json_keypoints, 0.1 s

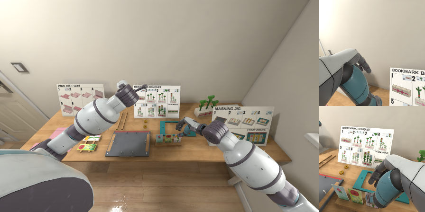R 544 39 163, -12 48 -87, 95 30 4, 26, tips 21 35 153, 30 81 155, 6 81 155. L 617 421 334, 52 19 -83, -39 -82 -43, 52, tips 21 -9 153, 21 -107 155, 9 -54 93. Base. Head 19 42. Camera 113 28 751, 71 24 -66, 33 -95 0
{"right": {"points": [557.6, -19.1, 267.1, 521.6, 32.0, 162.2, 565.4, 46.0, 164.1], "thumb": [21.1, 34.6, 153.3], "index": [30.0, 80.9, 154.7], "middle": [5.7, 81.0, 154.5]}, "left": {"points": [555.0, 398.4, 434.4, 603.5, 391.9, 319.2, 631.4, 450.3, 349.8], "thumb": [21.4, -8.6, 153.4], "index": [21.4, -107.1, 154.6], "middle": [8.5, -54.0, 92.9]}, "base": [0.0, 0.0, 0.000], "head": [0.333, 0.727]}

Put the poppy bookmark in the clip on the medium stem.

{"right": {"points": [553.1, -9.8, 268.7, 518.3, 41.3, 163.4, 561.8, 55.2, 165.7], "thumb": [21.1, 34.8, 152.8], "index": [29.7, 80.8, 154.3], "middle": [5.8, 81.2, 154.6]}, "left": {"points": [555.1, 398.3, 434.3, 603.6, 391.7, 318.9, 631.5, 450.4, 349.7], "thumb": [21.5, -8.3, 153.4], "index": [21.4, -107.1, 154.7], "middle": [8.5, -54.0, 92.4]}, "base": [0.0, -0.1, 0.000]}
